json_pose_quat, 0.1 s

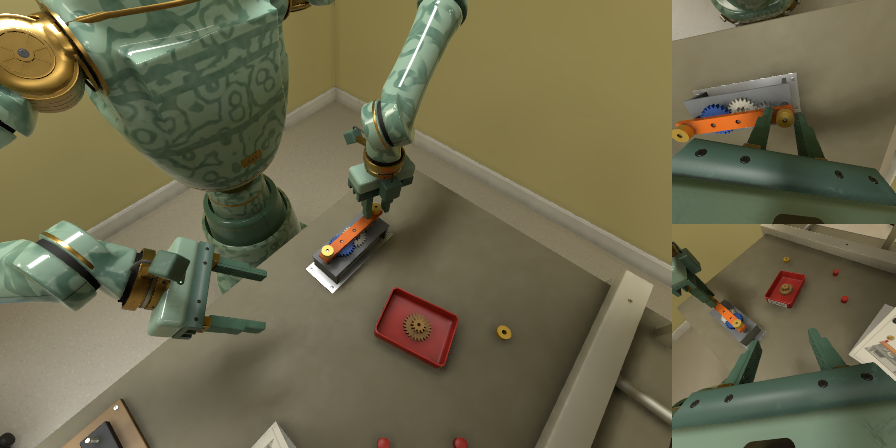R 484 -224 175, 51 58 -64, 75 -66 0, 66. L 472 77 89, 1 1 -100, 40 92 1, 32. Base. Camera 677 -265 588, -39 42 -82, 73 68 0
{"right": {"position": [0.484, -0.224, 0.175], "rotation": [0.175, -0.823, -0.376, -0.388], "gripper": 0.066}, "left": {"position": [0.472, 0.077, 0.089], "rotation": [0.006, 0.205, 0.979, 0.005], "gripper": 0.032}, "base": [0.000, 0.000, 0.000]}

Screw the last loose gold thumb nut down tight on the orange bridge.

{"left": {"position": [0.471, 0.077, 0.089], "rotation": [0.005, 0.147, 0.989, 0.005]}}
